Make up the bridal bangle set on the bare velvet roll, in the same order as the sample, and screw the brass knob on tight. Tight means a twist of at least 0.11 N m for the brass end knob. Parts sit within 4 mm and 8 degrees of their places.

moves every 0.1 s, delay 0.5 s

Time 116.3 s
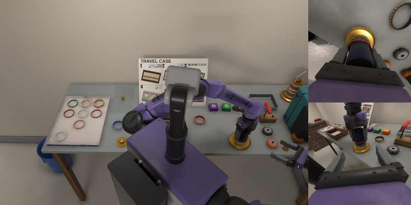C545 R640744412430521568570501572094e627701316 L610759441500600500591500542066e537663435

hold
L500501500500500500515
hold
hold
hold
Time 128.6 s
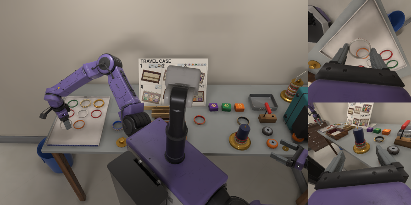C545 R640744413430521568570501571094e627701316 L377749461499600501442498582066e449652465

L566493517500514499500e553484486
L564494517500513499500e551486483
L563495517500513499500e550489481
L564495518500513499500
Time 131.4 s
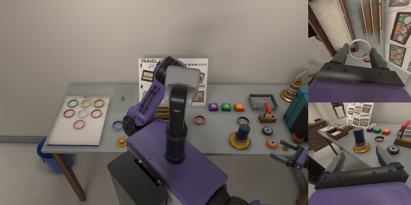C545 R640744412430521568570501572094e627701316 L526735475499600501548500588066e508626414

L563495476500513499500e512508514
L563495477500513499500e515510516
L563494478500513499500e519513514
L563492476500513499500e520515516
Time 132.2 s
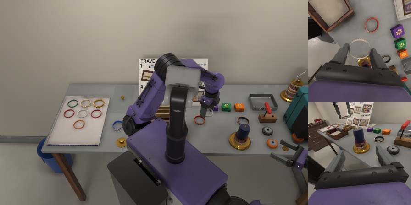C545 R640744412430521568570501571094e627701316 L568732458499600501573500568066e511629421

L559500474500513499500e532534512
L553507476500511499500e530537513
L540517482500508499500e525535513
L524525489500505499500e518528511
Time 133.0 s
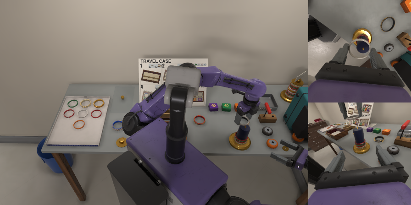C545 R640744412430521568570501571094e627701316 L607731442499600501590500544066e530648430

hold
hold
L500500500
hold
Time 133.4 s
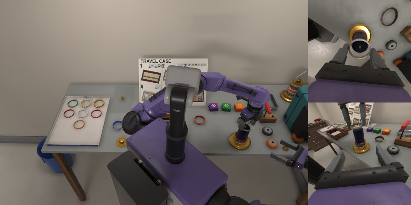C545 R640744412430521568570501572094e627701316 L610739441500600501591500542066e533653432

hold
L500501501
hold
L500503502
L500505502
L500509501
L500511500
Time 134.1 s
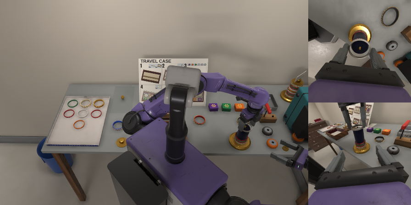C545 R640744412430521568570501572094e627701316 L610740441500600501591500542066e533653432

L500513499
L499515500
L499516500
L499516500
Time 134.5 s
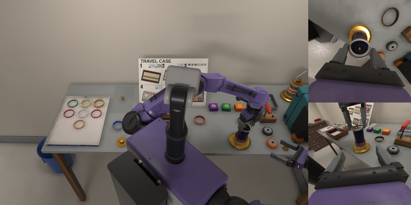C545 R640744412430521568570501572094e627701316 L610741441500600501591500542066e534654432

L500515500
L500515500
L500515500
L501515500e503510505
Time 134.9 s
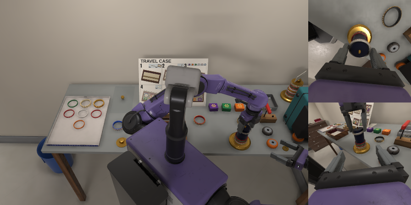C545 R640744412430521568570501572094e627701316 L610745441500600501591500542066e534655432

L501515500e501510508
L500514500
L500512500
L500510501
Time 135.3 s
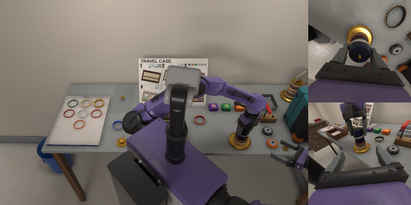C545 R640744412430521568570501572094e627701316 L610751441500600500591500542065e536658432

L500507501
L499504500
L499502500
hold
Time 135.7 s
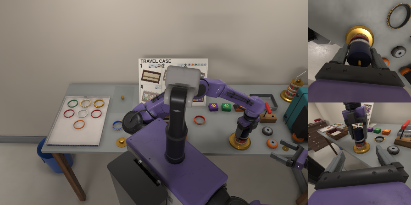C545 R640744412430521568570501571094e627701316 L610756441500600501591500542065e537662435

hold
L500501500500500500517
hold
hold
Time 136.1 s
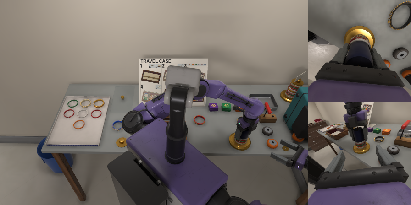C545 R640744412430521568570501571094e627701316 L610758441500600501591500542065e537663435

hold
hold
hold
L500495500
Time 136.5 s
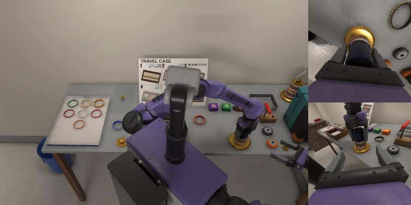C545 R640744412430521568570501572094e627701316 L610758441500600501591500542082e537663435

L500489500
L500478500
L500467500
L499452500
L496443501
L484445505500497500500
L469455509500494500500
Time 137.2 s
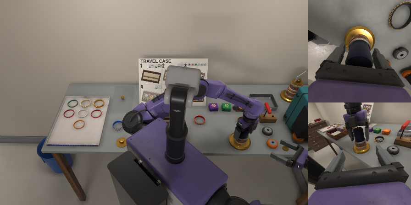C545 R640744412430521568570501572094e627701316 L610756441500600501591499542082e536661435

L453474513500490500500
L444491515499487501500
L438502517499486501500
L436506518499486501500
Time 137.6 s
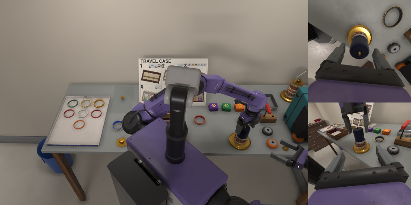C545 R640744412430520568570501572094e627701316 L610743441501600501591499542082e533655434

L436506520500486501500
L435506521500486501500
L435506520500485501500
L435506520500485501500
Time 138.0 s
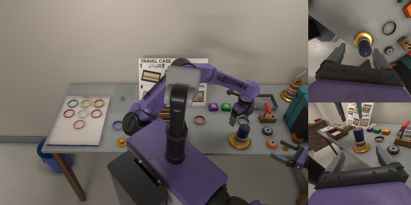C545 R640744412430520568570501572094e627701316 L597732445501600501586498551082e521641435

L435507521500485501500
L435507522500486501500
L435507521500486501500
L437507518500486501500
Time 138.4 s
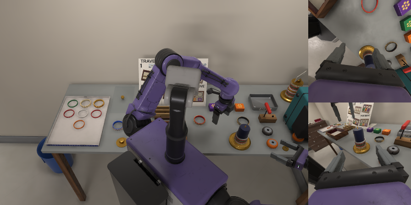C545 R640744412430520568570501572094e627701316 L576734451501600501577499564082e507632437

L447505514500488501500
L459504510500491500500
L467504505499493501500e500492477
L470504505499494501500e531489451
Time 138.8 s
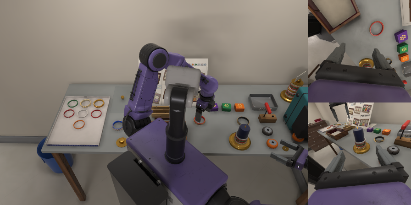C545 R640744412430520568570501572094e627701316 L552736459501600501563499578082e489626438

L470502508500493501500e548492438
L460502514502491500500e540497450
L448504519501488500500e521500473
L438506522501487500500e502500495
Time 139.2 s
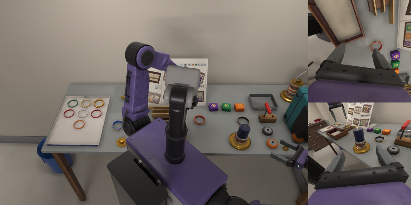C545 R640744412430520568570501572094e627701316 L535738464501600501552499585082e481623435

L434508523500486500500e491499509
L434507521500486500500e485499515
L436507518500486501500e489501517
L435506518500486501500e498503517
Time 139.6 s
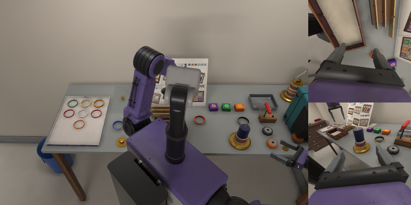C545 R640744412430520568570501572094e627701316 L525739466500600500546500589082e492621420

L435505519500485501500e506506519
L436504523500484501500e511509524
L438504525500484501500e506510530
L439506527500483501500e496511536
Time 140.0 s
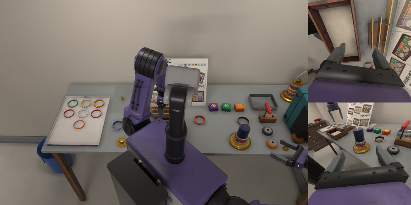C545 R640744413430521568570501572094e627701316 L501741474501600501529499596082e489621422

L440507529500482501500
L440507529500481501500
L440507529500480502500
L441508529500480502500
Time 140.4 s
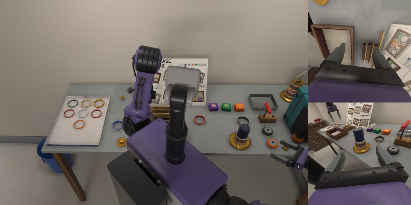C545 R640744412430521568570501571094e627701316 L479743481501600500511500599082e490623430

L442509529500480501500e476520537
L441510530500480501500
L440510530500480501500
L440509529500479501500
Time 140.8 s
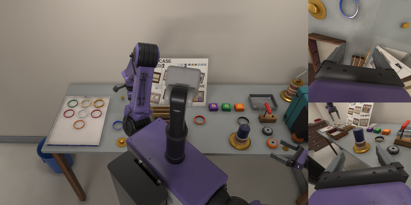C545 R640744412430521568570501571094e627701316 L459744491501600501490499600082e484627443

L439507529500480501500
L439506530500480500500
L439509531500480500500
L442518529500481500500e464542524
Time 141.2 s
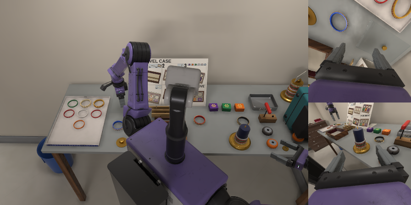C545 R640744412430521568570501571094e627701316 L440747501500600501467499595082e475634455

L450528526500484501500
L466536517500490501500
L483538509
L494532502
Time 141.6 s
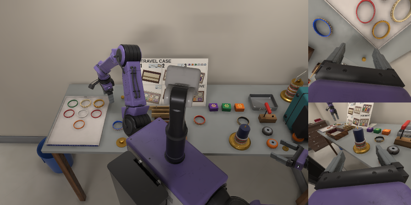C545 R640744412430520568570501572094e627701316 L419749511500600500446500584082e463645464

L499523500
L501513499
L501506499500499500500
hold
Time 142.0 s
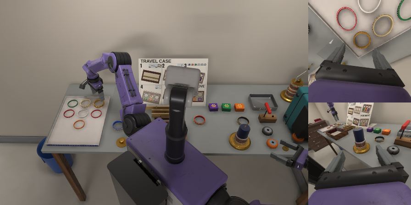C545 R640744413430521568570501571094e627701316 L404758519500600500433500574082e453658470

hold
L500500500
L500501500
L500503500
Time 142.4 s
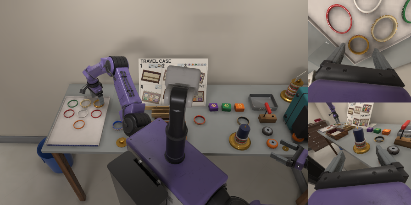C545 R640744412430521568570501572094e627701316 L403765519500600500433499574082e451662471

L500505500
L501507499
L501509499
L501510499
L501510499
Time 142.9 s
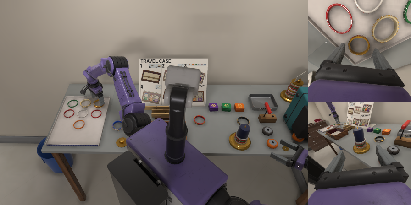C545 R640744412430521568570501572094e627701316 L403765519500600500432500573082e451662471

L501509499
L501507499
L500505498
hold
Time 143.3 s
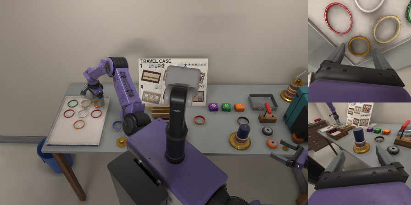C545 R640744412430521568570501572094e627701316 L403768519500600500432500573082e451663471

L500501499
hold
hold
L500500500500500500497
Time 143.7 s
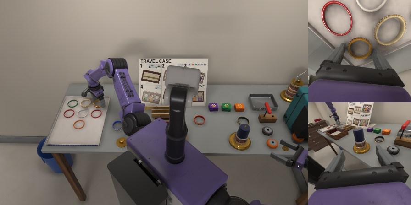C545 R640744412430521568570501572094e627701316 L404771519500600500432500573082e450664472

L500500500500500500496
L500500500500500500497
hold
L500500500500500500497
hold
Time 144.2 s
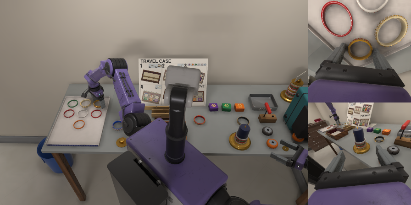C545 R640744412430521568570501572094e627701316 L404771519500600500432500573080e450665472

L500500500500500500497
hold
L500500500500500500497
hold
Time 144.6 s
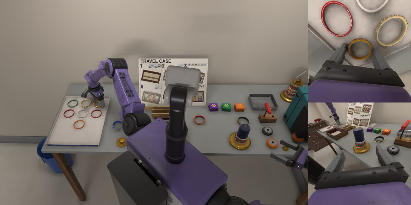C545 R640744412430521568570501572094e627701316 L404772519500600500432500573073e450665472

hold
hold
hold
hold
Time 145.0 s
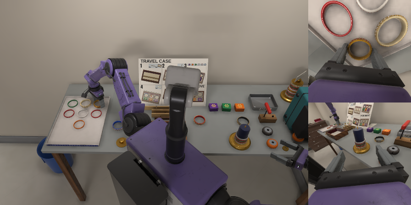C545 R640744412430521568570501572094e627701316 L404772519500600500432500573070e450665472

L500496499
L499491499
L499482499
L500474500
L503463499500501500500
L506455496500502500500
L520456488500507500500e525464487
L535463481500512500500
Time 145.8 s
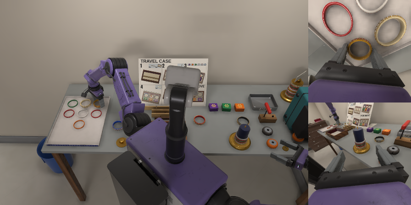C545 R640744413430521568570501572094e627701316 L403769518500600500432500573069e451663471

L548473474500516500500
L556482472500519500500
L559487470499520500500
L560489470499520500500
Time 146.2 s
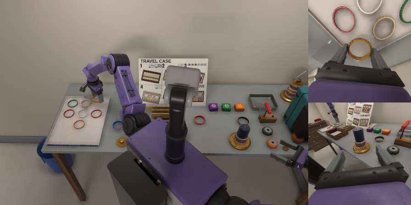C545 R640744413430521568570501572094e627701316 L406756517500600501434499575069e455654468

L560490471499520500500e534473471
L559491471499521499500e533476470
L559492471499521499500
L560493471499521499500
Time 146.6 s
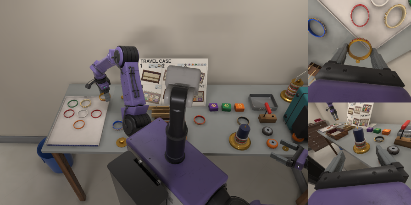C545 R640744412430521568570501572094e627701316 L423748508499600502451498587069e468640460

L560493472499520500500
L559492472499520500500e528485463
L558491471499520500500e534490462
L559491471499520499500e534492460
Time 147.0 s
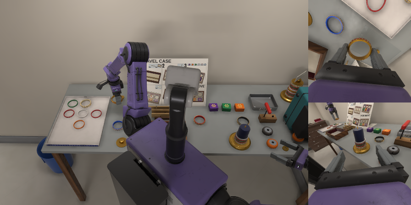C545 R640744412430521568570501572094e627701316 L440745500499600501469498595069e477633453

L561492473500519499500e531494460
L563494475500517499500
L564494477499516500500
L565494478499515500500
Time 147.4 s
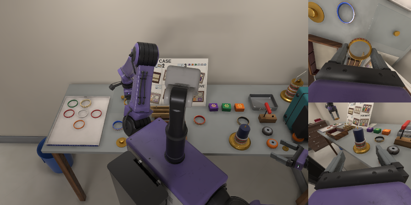C545 R640744412430521568570501572094e627701316 L463742489499600501496499600069e490626438

L564494478499514499500
L563494479499514499500
L562494479499514499500
L563494480499514499500e498499481
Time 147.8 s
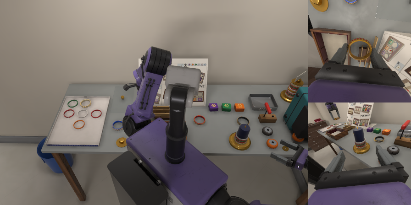C545 R640744412430521568570501572094e627701316 L484739481499600502516499599069e500624424

L563495479499514499500e489496491
L563496478500514499500e487495498
L564495478500515499500e490495504
L565494478500515499500e493497509
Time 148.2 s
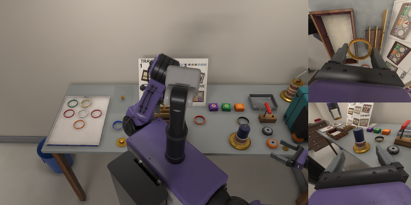C545 R640744412430521568570501572094e627701316 L505737474499600501532499595069e505625413

L565492480499514499500e497499514
L564491482499514499500e502502515
L563491481499514498500e507504515
L563492479499514498500e510506516
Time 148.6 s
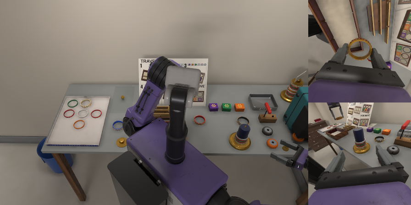C545 R640744412430521568570501572094e627701316 L526736467499600501547499588069e502624410

L564493478499514499500e514508519
L565493479500514499500e519511519
L565495479500514499500e522514520
L564496479500514499500e526517516
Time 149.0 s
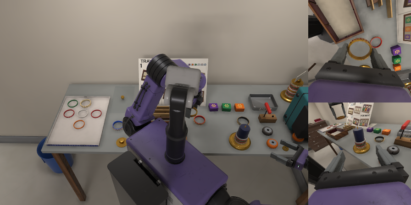C545 R640744412430521568570501572094e627701316 L547733461499600501561500579069e503624414

L563496477500514499500e527520515
L562495477500514499500e529523513
L561496478500514499500e531527512
L561498480499513499500e532531514
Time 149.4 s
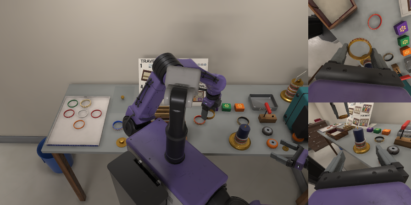C545 R640744412430521568570501571094e627701316 L569731454499600501574500568069e509628420

L558505482499512499500e534536514
L552512485500511499500e532539515
L535521490500508499500e525534511
L519526494e515525510
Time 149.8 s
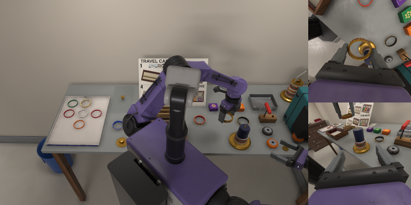C545 R640744412430521568570501571094e627701316 L587730447499600501583500556069e516633424

L507524498e507515509
L502517499e503509509
L500509501
L500504500
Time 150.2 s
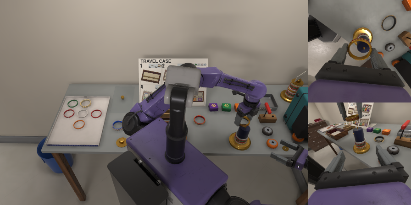C545 R640744412430521568570501571094e627701316 L607733441499600501590500543069e530648429

hold
hold
hold
hold
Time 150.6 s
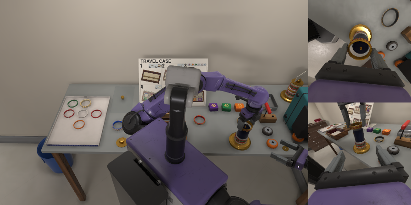C545 R640744412430521568570501571094e627701316 L609739441500600500591500542069e532652432

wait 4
L501501500
L502502501
L503503501
L502502502
L502501501
hold
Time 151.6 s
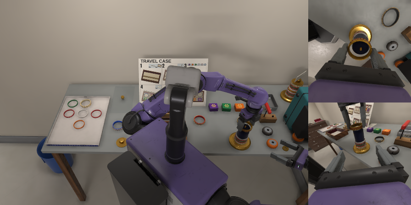C545 R640744412430521568570501572094e627701316 L609740441500600500591499542069e532652432

hold
hold
hold
hold
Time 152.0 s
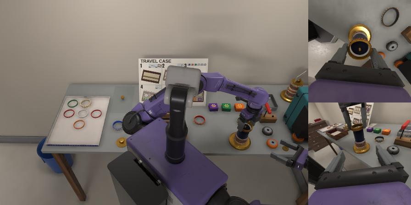C545 R640744412430521568570501572094e627701316 L610740441500600500591500542069e533653432

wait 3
L499500500
L499501500
L499503500
L499505500
L499509500
L499511500
L499513499
L499514499
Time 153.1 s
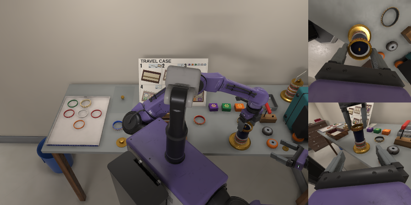C545 R640744412430521568570501572094e627701316 L610741441500600500591499542069e533654433

L499515500
L500516501
L500516501
L500516500
